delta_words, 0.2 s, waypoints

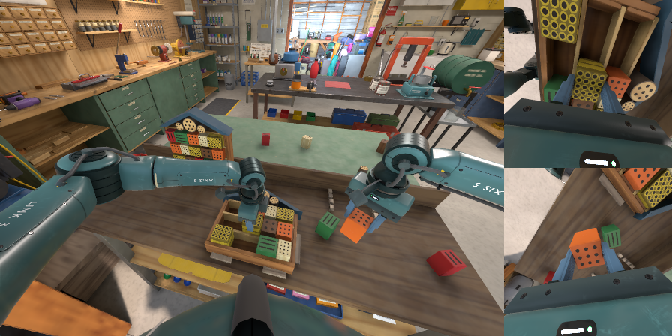R 277 393 262, 0 100 1, -65 0 76, 48. L 2 489 327, 2 100 6, 26 -6 96, 47. Base. Head 0 40. Camera 584, 0 64 77, 100 0 0

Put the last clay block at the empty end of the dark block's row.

R up 1 close 10 L right 1 down 6 tipaway 0 close 9 B500500500
